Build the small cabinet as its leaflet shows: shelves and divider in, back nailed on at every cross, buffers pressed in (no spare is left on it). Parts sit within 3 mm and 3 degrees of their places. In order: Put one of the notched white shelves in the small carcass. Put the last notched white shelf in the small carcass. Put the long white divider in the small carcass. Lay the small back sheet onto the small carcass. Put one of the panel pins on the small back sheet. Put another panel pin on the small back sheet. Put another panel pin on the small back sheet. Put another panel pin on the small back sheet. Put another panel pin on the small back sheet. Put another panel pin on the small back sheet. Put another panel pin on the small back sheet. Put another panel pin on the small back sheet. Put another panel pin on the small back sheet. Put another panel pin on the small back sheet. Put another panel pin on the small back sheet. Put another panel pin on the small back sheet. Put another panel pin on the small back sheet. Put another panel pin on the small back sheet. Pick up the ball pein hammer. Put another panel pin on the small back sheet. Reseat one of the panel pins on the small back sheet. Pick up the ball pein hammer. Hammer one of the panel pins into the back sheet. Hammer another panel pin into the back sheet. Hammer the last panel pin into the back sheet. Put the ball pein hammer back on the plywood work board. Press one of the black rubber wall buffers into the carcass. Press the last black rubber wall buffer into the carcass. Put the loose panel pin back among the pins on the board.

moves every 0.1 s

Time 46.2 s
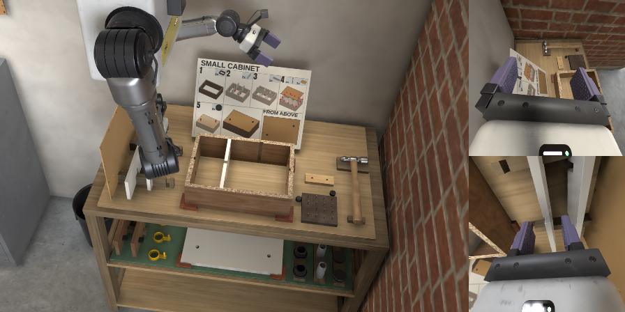C547 R445821563500600499401500511048e460755485 L544748602586544476470505405094e425744620

hold
R500500500
hold
hold
R500505500
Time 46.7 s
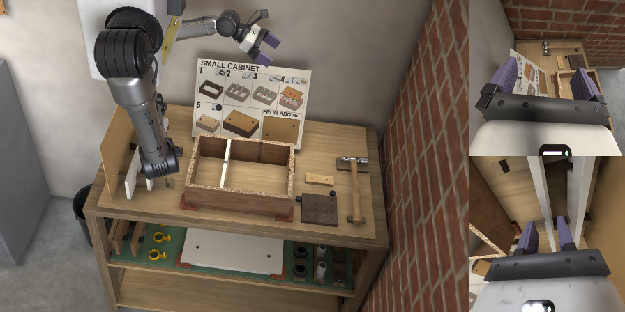C547 R445821563500600499401500511035e461755485 L545748602586544476470505405094e425744620

R500510500500500500495
R500516500
R500519500
R500521500
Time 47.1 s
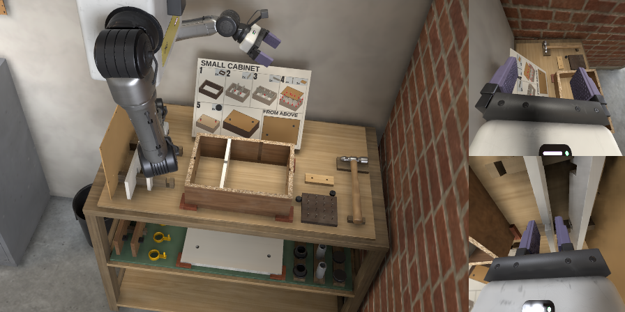C547 R445827563500600499401500511030e459755487 L545748602586544476470506405094e425744620

R499520500500500499497
R499516500500500499507
R499511500500500500500
R501506500
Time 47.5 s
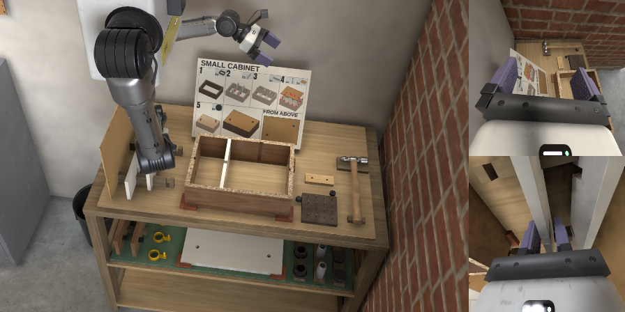C547 R444834563500600499401500511027e457755489 L544748602586544476470505405094e425744620

R501502500
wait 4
R500500500500500500491
hold
hold
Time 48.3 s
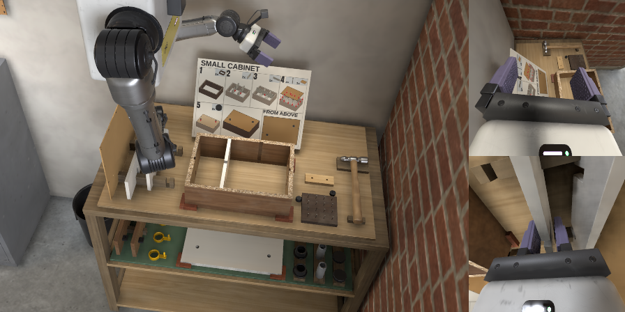C547 R444835563500600499401500511027e457755490 L545748602586544476470505405094e425744620

hold
hold
hold
R500500500500500500492
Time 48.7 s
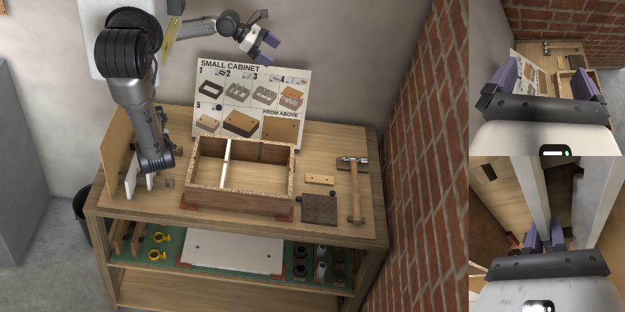C547 R444835563500600499401500511018e457755490 L545748602586544476470505405094e425744620

hold
hold
hold
R500500500500500500494
R500500500500500500494
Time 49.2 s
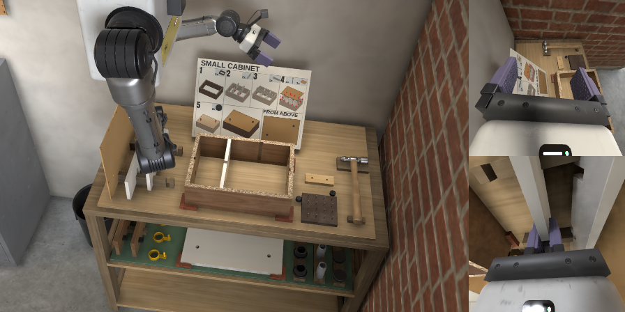C547 R444835563500600499401500511012e457755490 L545748602586544476470505405094e425744620

R500500500500500500494
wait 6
R500490500
R500479500e508500493
R501466500
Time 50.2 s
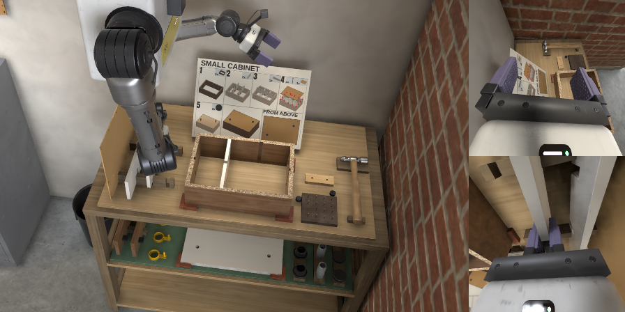C547 R444831563500600499401500511012e459755488 L544748602586544476470505405094e425744620

R502459500
R503454500
R506455500
R512460498
